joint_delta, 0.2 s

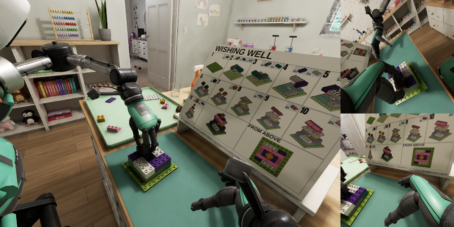R joints 91 107 -85 125 -52 32 -173, 463 -292 64, 0 70 -72, 100 0 0, 96, tips 15 -12 123, 21 106 124, 4 106 125, -13 107 122, -28 104 102. L joints 118 34 -97 114 106 -49 -14, 431 -63 69, -1 0 -100, 0 100 0, 32, tips 15 -21 124, 24 -68 126, 6 -69 126, -11 -43 56, -22 -42 51. Torso joints 110. Camera 222 -382 393, 63 62 -48, 72 -70 4

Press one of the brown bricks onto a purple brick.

L506501511500509489502508t500502500i500495500m500495500r500501503l501502505
